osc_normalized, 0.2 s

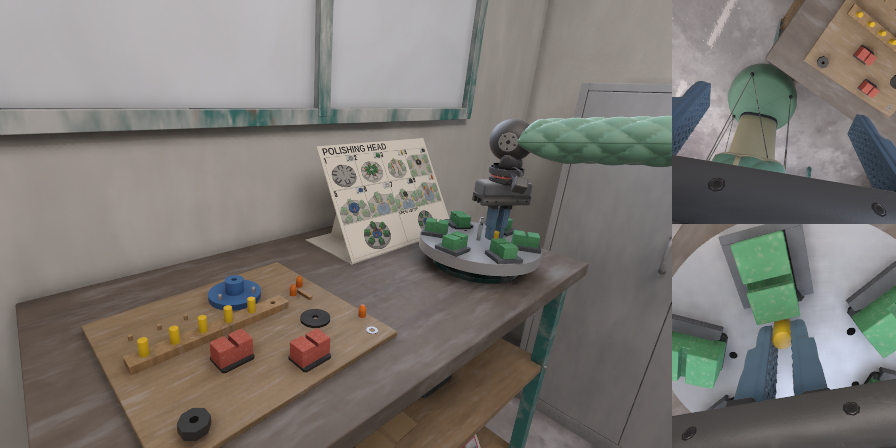R 311 -816 105, 0 0 -100, 81 59 0, 13. L 638 -24 532, 0 0 -100, 0 -100 0, 110. Camera 272 71 401, 42 -84 -33, -89 -46 4

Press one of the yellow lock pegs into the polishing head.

[-0.002, 0.000, -0.037, 0.000, 0.000, 0.000, 0.88, -0.002, 0.001, 0.001, 0.000, 0.000, 0.000, -1.00]
